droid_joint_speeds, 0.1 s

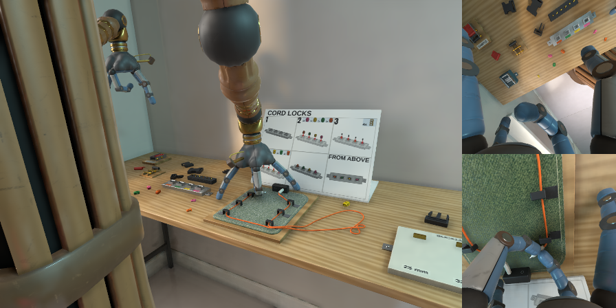R joints 16 7 -32 64 1 -69 -6, 543 -165 18, 2 -4 -100, 93 37 0, 0, tips 0 -9 163, 132 0 168, 0 11 162, -132 0 168. L joints 8 9 4 106 -1 -115 78, 578 341 344, 0 0 -100, 0 -100 0, 195, tips 0 110 179, 144 0 159, 0 -110 179, 26 0 114. Torso joints 725. Base. Camera -325 -431 419, 89 36 -27, 36 -93 -8

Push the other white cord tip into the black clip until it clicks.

[0.03, -0.03, 0.00, 0.07, -0.02, -0.04, -0.11, 1.00, 0.000, 0.000, 0.000, 0.000, 0.000, 0.000, 0.000, 0.000, 0.000, 0.000, 0.000, 0.000, 0.00, 0.00, 0.00, 0.00, 0.00, 0.00, 0.00, 0.00, 0.000, 0.000, 0.000, 0.000, 0.000, 0.000, 0.000, 0.000, 0.000, 0.000, 0.000, 0.000, 0.000, 0.000, 0.000, 0.00]
